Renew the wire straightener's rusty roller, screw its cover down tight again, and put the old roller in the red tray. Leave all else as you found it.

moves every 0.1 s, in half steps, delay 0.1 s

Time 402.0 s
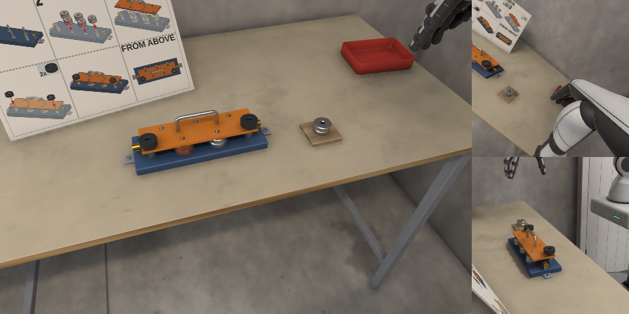C546 R591577380500600500463500593136t521485675i530648677m506649678r482650673l460647646e588480256

hold
Ri499500500m500498500
Ri497500500m500473498r500485502l500497502
Ri494500500m501437479r501441491l502469509
Ri493500499m502423446r502417458l509424494
Rm503446439r503431425l510414454
Rm502478458r502469435l506447436
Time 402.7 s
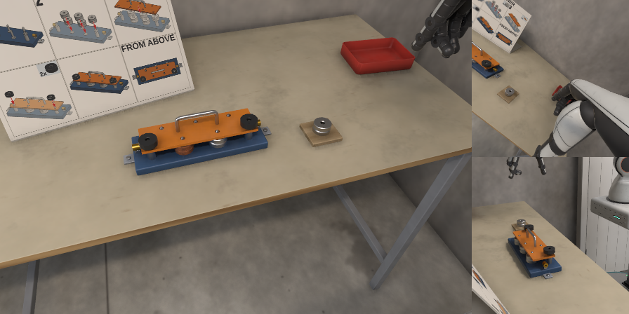C546 R591577380500600500463500593110t521484675i524647677m507583653r483587660l464607655e588480256

R500500500m501496484l501487452
Rm500499491r501500492l499502479
Ri500501500r501500497l501501493
R496498499t500506501i500496500l501500496
R491498498t500511501i500490500
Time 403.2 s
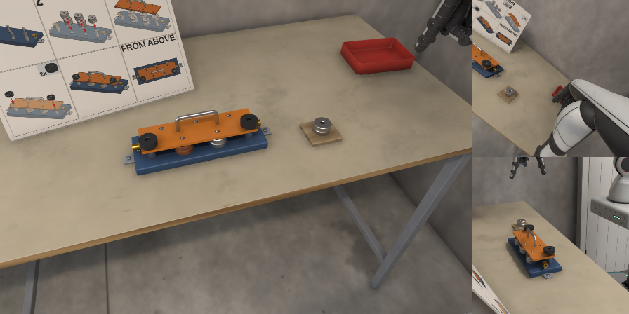C546 R591578380500600500463500593097t521484675i522643678m509562607r486557595l469555587e588480256

R481500499t500513501i500488500m500500499
R467502500t500513500i500489500
R452504500t500512500i500488500
R440506499t500512500i500488500
R427508498t500513500i500489500
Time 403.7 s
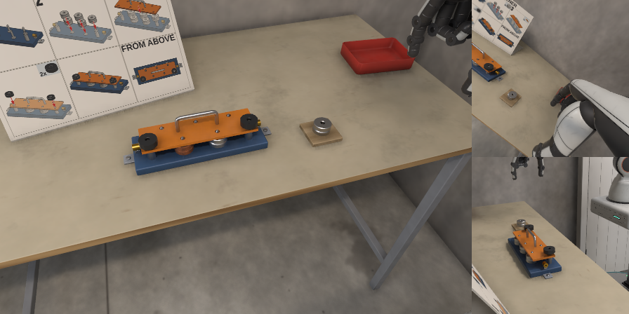C546 R584578380500600500463500593069t522503677i522626678m509562605r486557594l469555585e588480255

R416508501t500512500i500489500
R409508501t500511500i500488500
R411508500t500510500i500495500
R413510500t500510500i500495500
R411510498t500503500i500494499l501500499
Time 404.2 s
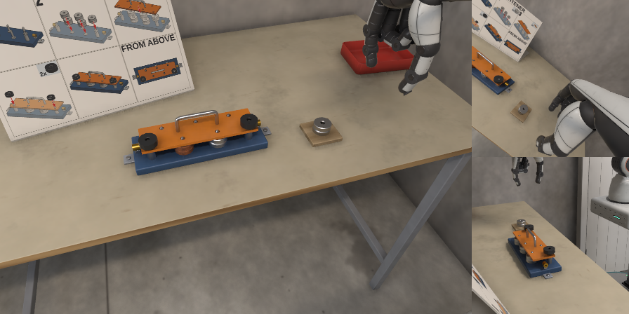C546 R562581380501600499463501593043t522521677i522608678m509562605r486557594l469555585e590480256

R411508498t501514498i501480497m500500496r500501497l501501497
R411508500t500502500i499499500m500501500r500501500l501500500
R413508500t500511499i500493499m500500499r500501499l500500499
R411508500t499495501i499509501m500500503r500500502l500500501
R411506500
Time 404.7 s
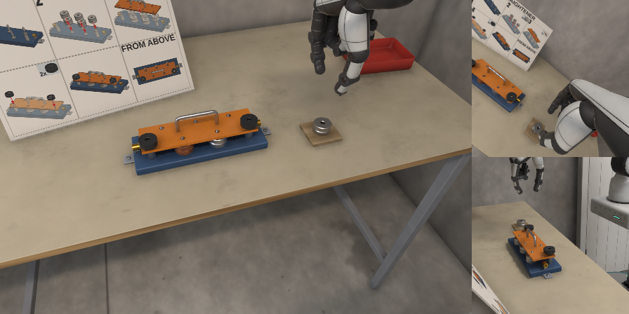C546 R537583380501600499463501593027t522532676i522600677m509562604r486557593l470555584e589480264

R409504501
R409510499
R413520498
R427534498
R450548498
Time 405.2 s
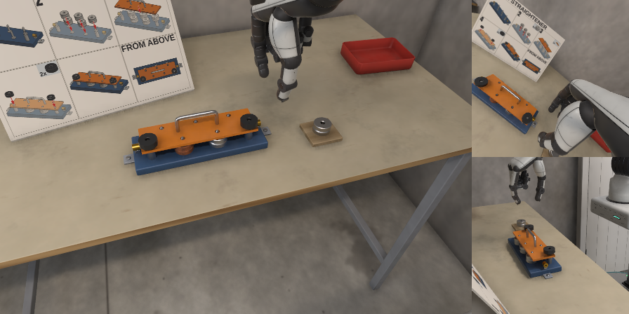C546 R512587381501600500463501593034t521528677i522605678m509562606r486557594l470556584e582481274

R473552499
R489546499
R498534499
R500520500
R502510500
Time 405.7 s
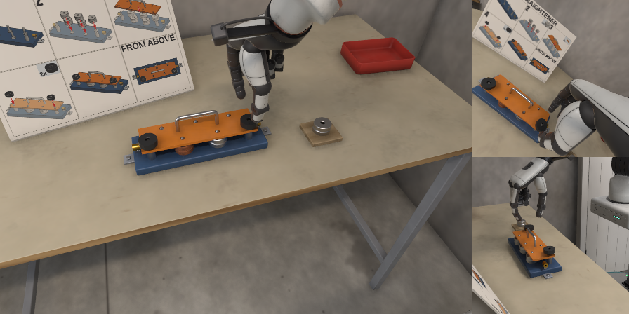C546 R504599381500600500463501593034t521528677i522605678m509562606r486557594l470556584e576483282

hold
hold
R504498499
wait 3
R504496499
hold
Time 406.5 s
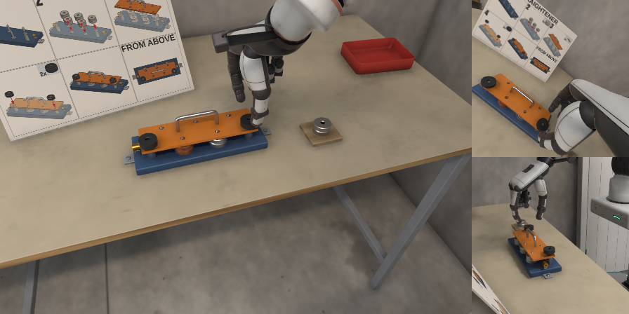C546 R504600381500600500463500593034t521528677i522605678m509562606r486557594l470556584e575483282

hold
hold
R502504500
R502510500
R504518499
R504522499
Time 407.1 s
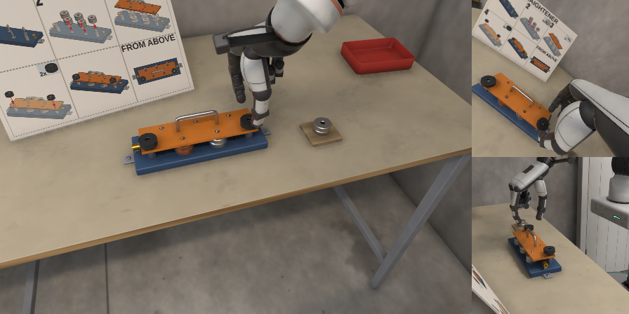C546 R504601381500600500463500593034t521528677i522605678m509562606r486557594l470556584e575483283

R504524499
R506522499
R504518499
R502514500
hold
